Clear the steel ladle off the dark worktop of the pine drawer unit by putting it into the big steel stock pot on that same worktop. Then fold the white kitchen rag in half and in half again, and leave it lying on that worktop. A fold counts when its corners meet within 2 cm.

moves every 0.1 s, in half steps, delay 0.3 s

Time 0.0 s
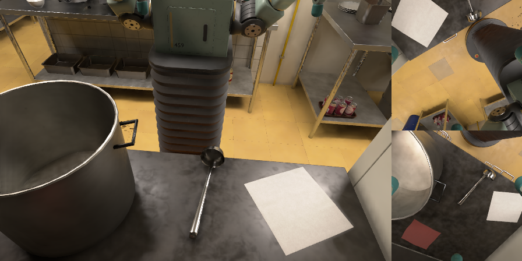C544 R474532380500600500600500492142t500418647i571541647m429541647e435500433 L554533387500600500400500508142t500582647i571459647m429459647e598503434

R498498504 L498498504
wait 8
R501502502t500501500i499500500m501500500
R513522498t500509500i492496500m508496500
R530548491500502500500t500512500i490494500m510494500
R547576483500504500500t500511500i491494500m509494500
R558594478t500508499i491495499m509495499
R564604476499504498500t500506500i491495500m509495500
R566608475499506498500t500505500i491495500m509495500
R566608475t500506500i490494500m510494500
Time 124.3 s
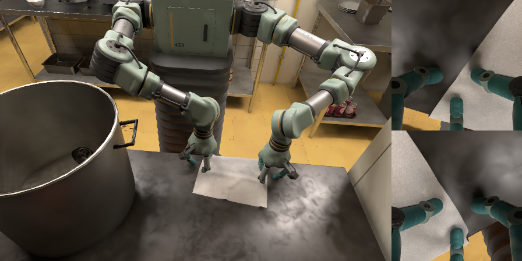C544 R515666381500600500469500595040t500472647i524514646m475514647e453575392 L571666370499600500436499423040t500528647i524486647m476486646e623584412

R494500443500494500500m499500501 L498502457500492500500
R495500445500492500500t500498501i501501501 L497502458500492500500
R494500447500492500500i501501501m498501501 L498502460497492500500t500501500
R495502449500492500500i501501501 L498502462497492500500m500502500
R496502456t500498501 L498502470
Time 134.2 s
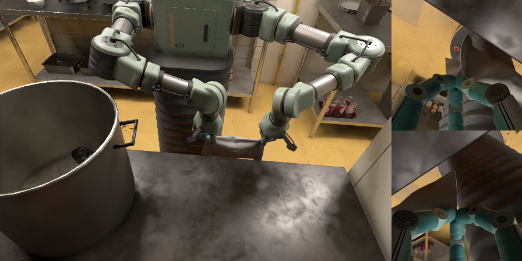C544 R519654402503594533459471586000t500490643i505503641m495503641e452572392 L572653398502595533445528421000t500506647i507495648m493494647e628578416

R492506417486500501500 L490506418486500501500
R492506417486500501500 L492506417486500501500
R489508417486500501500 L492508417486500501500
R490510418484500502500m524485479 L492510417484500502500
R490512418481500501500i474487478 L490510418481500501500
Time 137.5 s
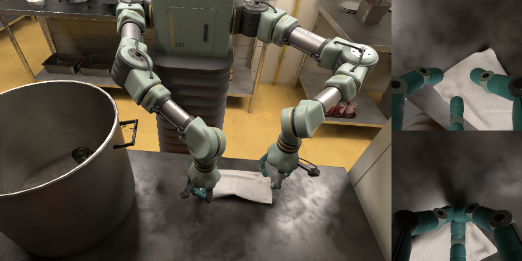C544 R515665350500600500459500591000t500490643i506499641m497504641e465580393 L572656361500600499480499402038t500527646i523487646m477487647e622580409

L500508510
L499502506
hold
hold
L496498505500492500500t500498499i498501499m503501499
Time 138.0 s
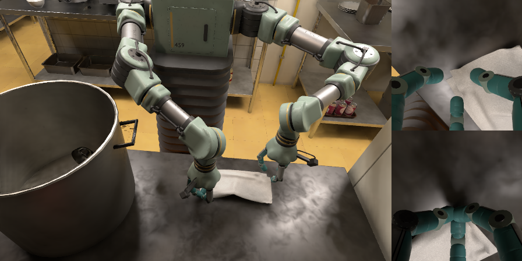C544 R515665350500600500459500591000t500490643i506499641m497504641e465580393 L573658368500600500492500400038t500527646i523487646m477487647e625582413

L494500509500482500500t500493497i491505496m510505496
L492502513500472500500t500498499i497502499m504502499
L492502516500464500500t500493498i491505497m509506496
L492502516500462500500t500503502i504498502m496498502
L493502517502460499500t500499500i498501500m502501500
L493504517502460499500t500504502i506497503m494496503
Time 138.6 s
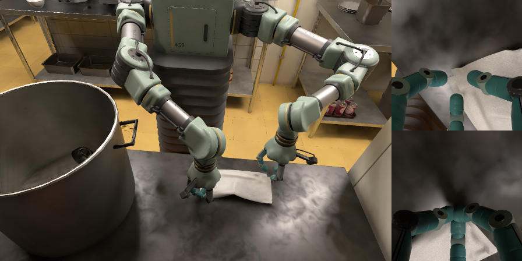C544 R515665350500600500459500591000t500490643i506499641m497504641e465580393 L573659369500600500501500400026t500523644i518490644m483490644e625583413

L492504516500460500500
L491504514499462498500
L492504513500466500500
L493502510500472500500
L496504508500478500500
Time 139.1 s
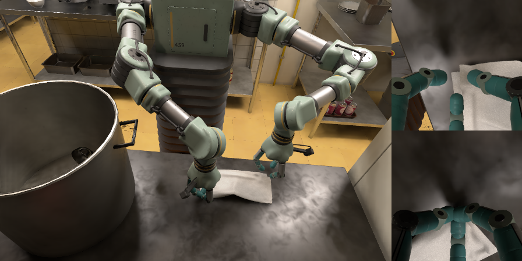C544 R515665350500600500459500591000t500490643i506499641m497504641e465580393 L571660372500600500532500405030t500524646i520489646m481489646e626586414

L497512510500486500500
L496516508e494506495
L496512508500498500500
hold
hold
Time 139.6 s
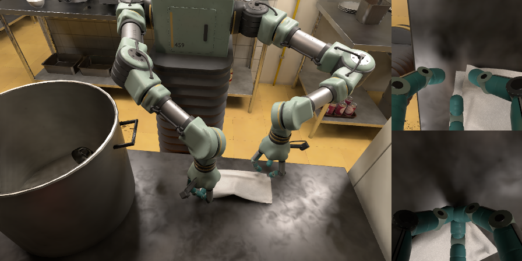C544 R515665350500600500459500591000t500490643i506499641m497504641e465580393 L570662374500600500551500414033t500525646i522488647m479488646e626588415

L498498501
hold
L498498501500498500500
L496502501500492500500
L494508502500486500500
L494510502499488498500
L496508501
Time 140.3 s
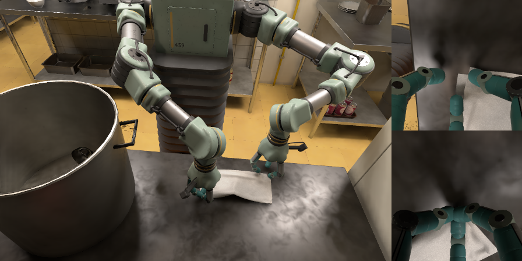C544 R515665350500600500459500591000t500490643i506499641m497504641e465580393 L570664375500600500552500414033t500525646i522488647m479488647e625588415

L498504501
L498502501500500500500
Lm499500500
hold
Lm498500501
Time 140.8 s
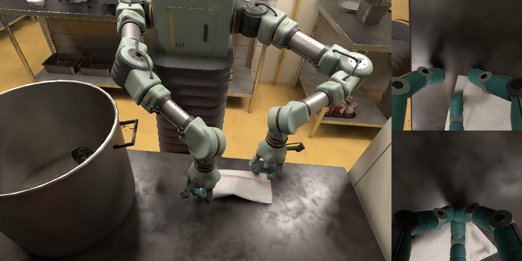C544 R515665350500600500459500591000t500490643i506499641m497504641e465580393 L570666374500600500557500418033t500525646i522488647m479487646e625590414

hold
Lt500501501
L500500503500498500500t500497501i496502500m502502501
L498500504500490500500t500494498i492504497m507505497
L495502506500482500500t500482492i477513488m521513488
L493500507500472500500t500474486i469518478m531518478
L491498509500468500500t500484492i480511487m520511488
L491498509500468500500t500512506i513491507m488492508
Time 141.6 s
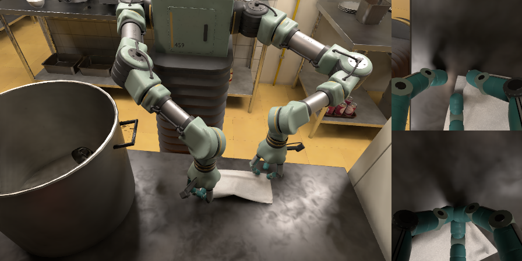C544 R515665350500600500459500591000t500490643i506499641m497504641e465580393 L570666374500600500560500420022t500520645i516491645m483490645e625590414

L493500507500474500500i513491508
L498496501500506500500
Lt500507503
Lm495497502
L501500502t500505502m496497502
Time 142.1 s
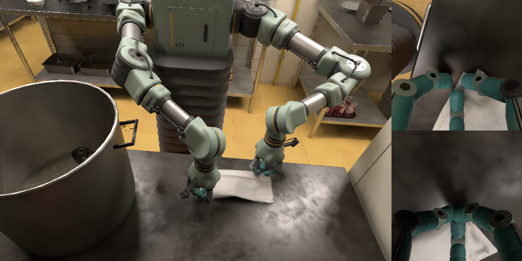C544 R515665350500600500459500591000t500490643i506499641m497504641e465580393 L568667376500600500576500435016t500516644i515492645m487493645e625592414

Lt500505502
Lm496497502
Lt500508502i503498500m494496502
Rt500516490i481493486m517488486 L500496503t500514501i507496500m489493501
R495496504t500500498i498503499m499498498 L500492503t500515501m488492501
R495494504t500485503i515512505m482508505 L500484503t500513501i504498500m489492501
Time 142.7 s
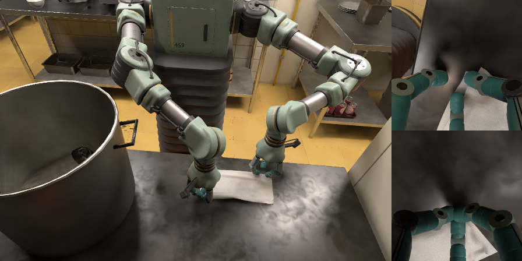C544 R515665350500600500459500591000t500490643i506499641m497504641e465580393 L568666375500600500571500430023t500519646i518490647m483491646e625591414

R492490503t500482503i519515506m478511505 L498474501t500501500m493495500
R495482504500508500500t500483503i518513505m480511505 L498468501500504500500t500495499i496502499m504503499
R496474505500518500500t500493501i509507502m491505502 L498466501500508500500t500486496i487508494m517511494
R501466509500528500500i503502501 L498466497499514498500t500496500i501500500m505503500
R505462514500536500500t500501500 L496464491499520498500t500494499i494504498m506504498
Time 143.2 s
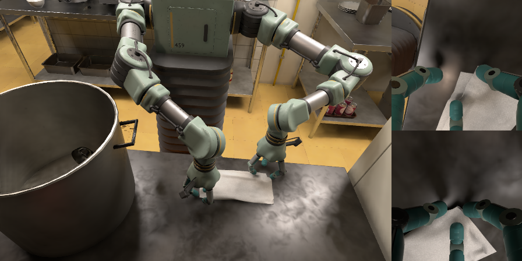C544 R515665350500600500459500591030t500475646i519510645m481511645e464580393 L569664375500600500571500429048t500534647i524486647m470482647e625590415

R508464521500542500500 L494466477500524500500t500503502i508495503m495497502
R507468527500544500500 L490470465500526500500
R510476535500544500500 L488478452500526500500t500503501i506496502
R513482542500544500500 L486486443500528500500
R516488550500544500500 L484492437500528500500
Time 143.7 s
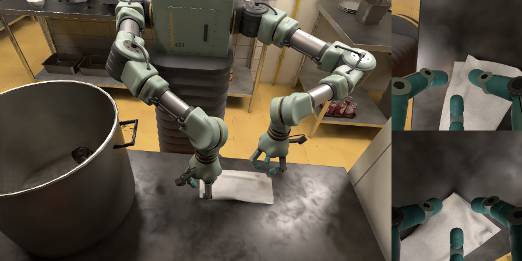C544 R516658353500600500483500599041t500472646i525514647m475514646e463575393 L568657372500600500561500421033t500526646i520489645m479488645e625586413

R517492554500544500500 L486496436500528500500
R517496554500544500500 L484496437499526498500
R517496554500544500500 L484496437497526500500
R519498553500544500500 L481498442497526500500
R520498552500544500500 L477498448498528501500
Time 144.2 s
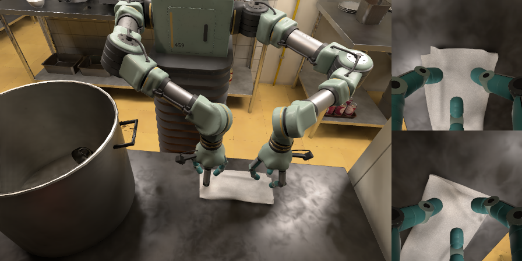C544 R519655362500600500517500598041t500472646i525514647m475514646e461570392 L566655359500600501542501409039t500528647i524486647m476486646e618584406

R526500546502544499500 L469500461500528500500
R528500539500544500500 L463500470500528500500
R534502530500544500500 L454502481499526498500
R536502523500544500500 L450502492497524500500
R542502514500544500500 L448504500497524500500
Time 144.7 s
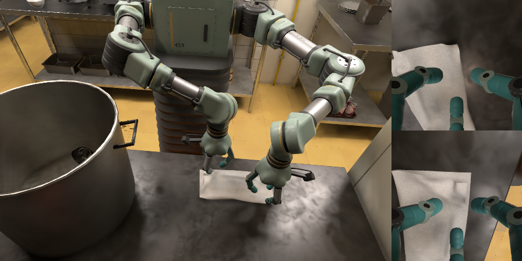C544 R525655373500600500550500587041t500472646i525514647m475514646e462569393 L561655346500600501522501402039t500528647i524486647m476486646e608583399

R546504509500542500500 L450504506500522500500
R548504502499540498500 L453504509500520500500
R544506500499538498500 L457502509500516500500
R540504498499534498500 L463502510500514500500
R533504498500528500500 L469502508500512500500
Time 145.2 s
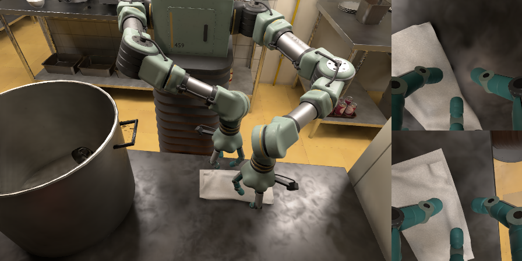C544 R534657376500600500576500565041t500472646i525514647m475514646e469572394 L550657344500600500504500400039t500528647i524486647m476486646e600583394

R524502500500522500500 L475500506500510500500
R517500500500516500500 L479500505
R510498503500510500500 L486498505500504500500
hold
hold
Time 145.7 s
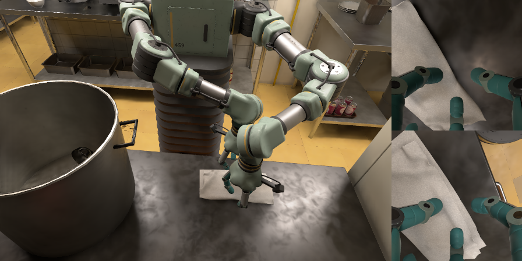C544 R542658375500600500589500546041t500472646i525514647m475514646e478576396 L543658346500600500493500400039t500528647i524486647m476486646e595584392

hold
R490496503499504498500t500505500i495497500m504498500 L514496502498510501500t500498500i498501500m501501500
R478496504499508498500 L530494501498520501500t500493498i492505497m507504498
R466494505499514498500t500504500m504498500 L548494502500530500500t500497499i497502499m503502499
R457494506500518500500t500503499i495497498m504498499 L558494502500536500500t500501500i501500500m500500501
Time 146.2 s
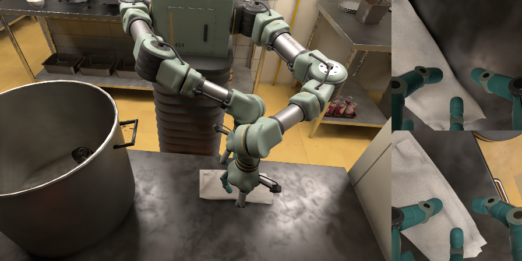C544 R543658376500600500590500543040t500472646i524514647m475514646e480576397 L542658346500600500492500400039t500528647i524486647m476486646e594584391

R449494507500522500500t500507497i490494495m510494496 L562494504500540500500
R444494508500522500500t500500501i500501500m501499500 L560494508500542500500i502499501m498499501
R444494508500524500500t500498501m498501501 L553494519500544500500
R445494505500524500500 L543494528499544498500
R445496503500524500500i503501501 L532496538499544498500
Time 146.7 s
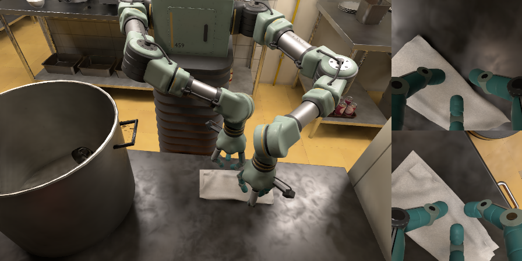C544 R535658376500600500595500531020t500481645i515508644m484509645e472575394 L554657346500600500467500406034t500526646i522488646m478487647e601582395

R446498497500524500500 L523498550500542500500
R451500493500522500500 L513500559500542500500
R456500490500520500500 L506500567500542500500
R460502489500518500500 L503502572500544500500
R465502489500518500500 L503500572500542500500
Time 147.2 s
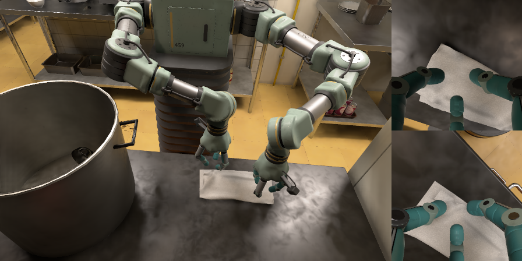C544 R523657376501600500599499513029t500477646i520511646m481511646e460573392 L562657353500600500437500422035t500526646i522487646m478487647e611580400

R469504488500516500500 L502502575500540500500
R473502487500514500500 L503504572500536500500
R476502488500512500500 L500506559503532500500
R480502490500510500500 L500506542503526500500
R484502492 L499506526500518500500
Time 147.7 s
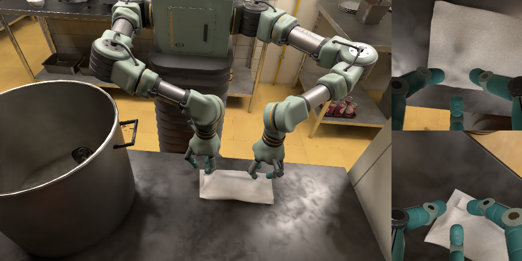C544 R516658373501600499600499499029t500477646i520511647m480511646e452574392 L563658369500600499416499446035t500526646i522487646m478487647e619579407

R488502494498504501500 L499506516500512500500
R492500499498504501500 L499504508
hold
hold
hold
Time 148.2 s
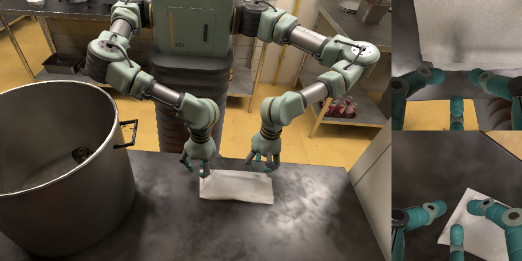C544 R512659370500600499600500493029t500477646i520511647m480511646e449575392 L564660376499600500408499461035t500526646i522487646m478487647e622579410

hold
Re513482501 Le499502498
Re523464501
R500496503e531452502
Re535448504
Re536452506
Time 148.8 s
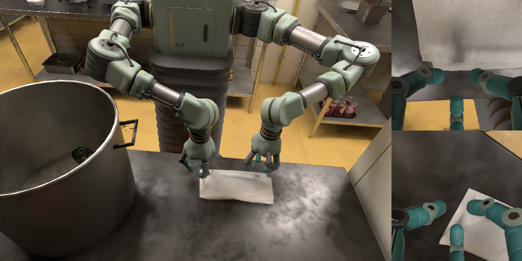C544 R512659370500600499600500492029t500477646i520511647m480511646e450574392 L564660376499600500408499462035t500526646i522487646m478487647e622579410

Re531466505
hold
hold
hold
hold
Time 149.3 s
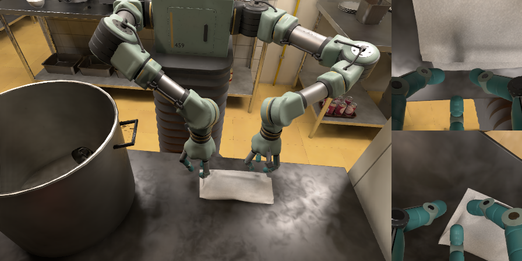C544 R512659370500600499600500492029t500477646i520511647m480511646e456562393 L564660376499600500408499462035t500526646i522487646m478487647e622579410

R500508503502498499500 L498508504499502498500
R501520502502496499500 L498518504499504498500
R501530502503496500500 L498526504499506498500
R500532500 L498526504500504500500
R500526503500498500500 L498522504
R500520503 L498516504
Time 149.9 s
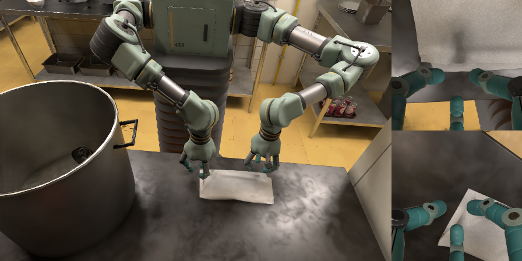C544 R512661370500600500600500493029t500477646i520511647m480511646e457563393 L564662376500600500407500462035t500526646i522487646m478487647e622580409

hold
R497504502
hold
R497502502 L498502501t500500501
Li501499501
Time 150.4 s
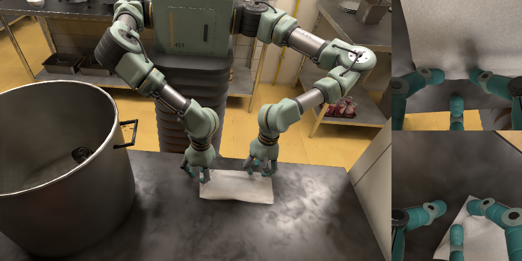C544 R513666370500600500600500495029t500477646i520511646m481511646e459567392 L564666376500600500407500464035t500526646i522487646m478487647e621582409

Ri500501501m500501501
L500496503
Rm499501501 L500490503
L499490506500496500500
L497492507500492500500
L497500507500492500500
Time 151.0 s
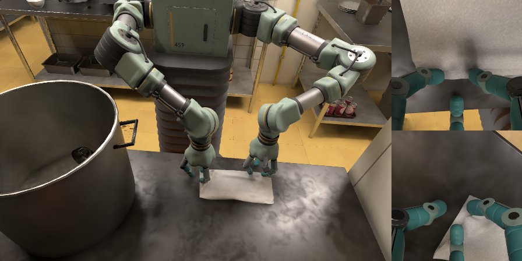C544 R513666370500600500600500495029t500477646i520511647m481511646e458568392 L564666377500600500407500464035t500526647i522487647m478487647e621582409

L496506505
L498506504
L498504501
Ri500502500m498501501 Li500501500
Lt500500499
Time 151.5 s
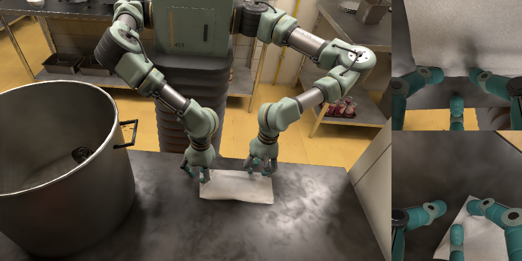C544 R513666370500600500600500495029t500477646i520511647m481511646e458567392 L563666377500600500408500460036t500526647i522487647m478487647e621583409

Li500501500
Ri501501501
L498502504
Rt500503500i498498501m502499501 Lt500497500i497503500m504502500
R498502501t500504500i496497500m503498500 L495502504
Rt500504500i496497500m504498500 L494504502t500496500i497502500m504502500
R499502498t500504500i495497500m504497500 L493504500t500496500i497502500m504503500
R499502498t500504500m504498500 L491502501i497502500m504503500
R500502497t500504500i496497500m504498500 L491502501t500496501i497502501m504503500
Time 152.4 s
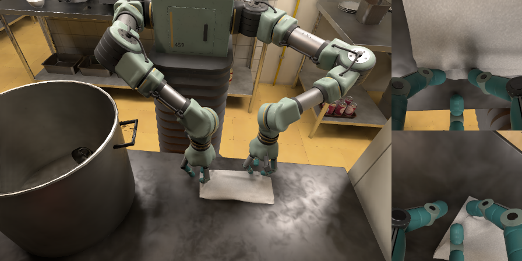C544 R513666370501600500600499495025t500480646i518511647m482510647e458567392 L563666377500600499408500460030t500524646i520489646m480488647e621583409

R500502497t500504500i496497500m504498500 L493504500i497502501m504503500
R499502498t500504500i496497500m504498500 L493504500t500496501i497502501m504502501
R499502498t500504500i496498500m504498500 L493504500t500496500i497502500m504502500
R498502497t500504500i499500500m504498500 L493504500t500496500i496502500m504503500
R499504496t500504501m505498500 L493504500t500495500i496502500m505503500
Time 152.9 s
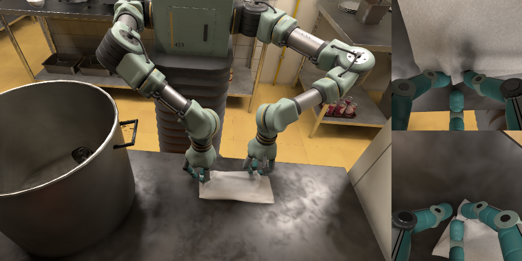C544 R513666369500600500600500495012t500486646i512507646m488507646e459568392 L562666377499600499408499460018t500517646i515491646m486492646e620583408

R499504496t500504500m505498499 L493502500i497502500m504503500
R499504496t500505500m505497500 L493502500t500496501i497502501m504503500
R500502497t500506499m505497499 L493504500t500495500i497503500m505503499
R500502497t500506499i497501499m503498499 L493504500t500495500i497503500m505503500
Rt500507499m501500499 Lt500498500i496504500m505503500
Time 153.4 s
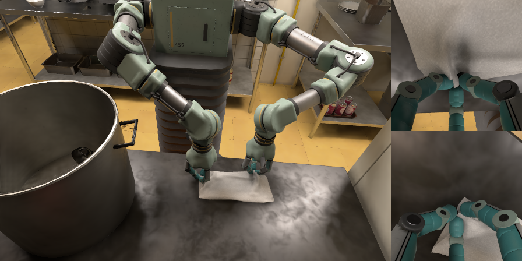C544 R514666368500600500600500495006t500492647i514506647m491504647e460569392 L560666376499600499408499460005t500511646i509494646m492495647e619583407

Rt500512493i484492491m515492490 L497504502t500500499i500502500m506504499
Rt500522484i472484480m528484477 Lt500492496i491507495m510507494
Rt500529476i466481469m537478464 Lt500480489i477515483m523514481
Rt500528478i469483472 Lt500471480i467520469m533519467
Ri471483473m534477466 Lt500469478i465522465m535521463
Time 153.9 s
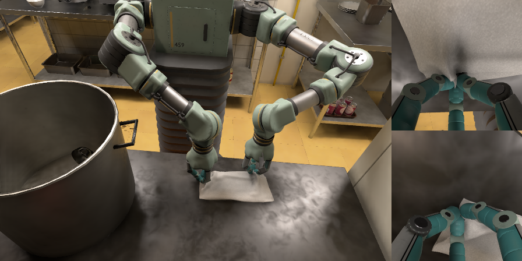C544 R514666367500600500600500495000t500496647i510505646m493505647e460569392 L560666376500600500408500460001t500509647i508494648m495496648e618583406

R498500504 Li466521466
hold
Li467521467
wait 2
R498492504504500499500 L500492503504500499500
R497480507509500499500 L498478501509500499500
R500468507514500499500 L497460500513500498500
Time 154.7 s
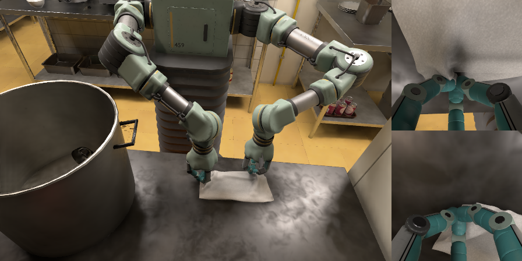C544 R514666366500600500600500495000t500497646i506503644m496505646e460569392 L559666375500600500408499460000t500506646i506495646m497497647e618583406

R499458508516500498500 L496450498516500498500
R500456510516500498500 L497446500516500498500
R499458508516500498500 L497448500516500498500
R500466507514500499500 L497454500513500498500
R499474506512500499500 L498464501512500499500
